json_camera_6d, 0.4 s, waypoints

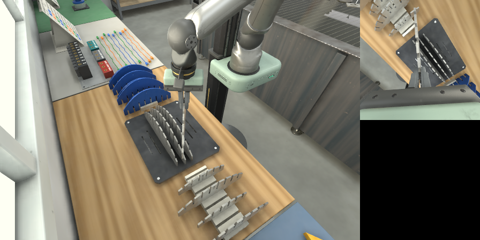R 14 -50 636, 3 68 73, -100 -2 5, 5. Base. Camera 674, -2 -67 -74
{"arm": {"position": [0.014, -0.050, 0.636], "rotation": [-0.051, 0.732, -0.680, -0.998, -0.019, 0.054], "gripper": 0.005}, "base": [0.000, 0.000, 0.000]}

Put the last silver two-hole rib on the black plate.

{"arm": {"position": [-0.005, -0.089, 0.681], "rotation": [0.377, 0.675, -0.634, -0.926, 0.292, -0.240], "gripper": 0.000}, "base": [0.000, 0.000, 0.000]}
